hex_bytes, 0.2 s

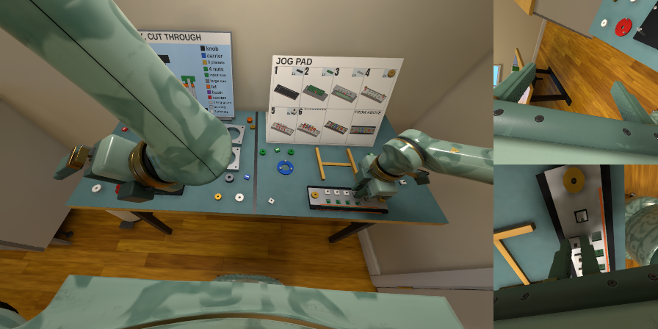R 349 508 241, -1 100 1, -6 1 -100, 14. L -232 265 145, -85 53 7, 53 83 18, 110. Base. Camera 1311, 0 83 56, 100 0 0

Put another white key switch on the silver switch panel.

808801827800800800FF1800800800800800800000800800800
